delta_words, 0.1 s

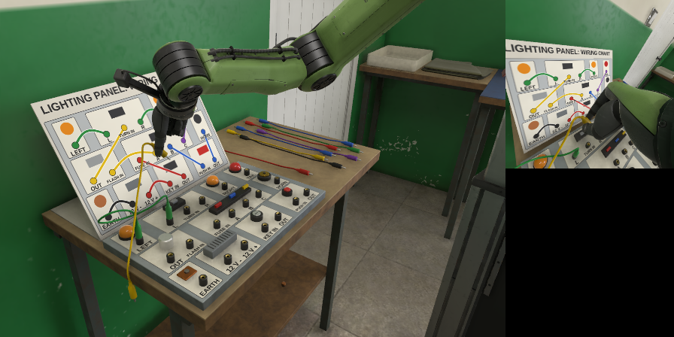R -176 318 687, -30 95 6, -1 -6 100, 1, tips 15 36 124, 16 59 126, 7 45 63, -10 43 56. Camera 1332, 0 47 88, 100 -1 0

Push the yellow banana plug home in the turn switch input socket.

R right 3 up 15 near 7 tipnear 1 ccw 1 tipleft 4 close 1t502512496i502489497m500500501r500500500
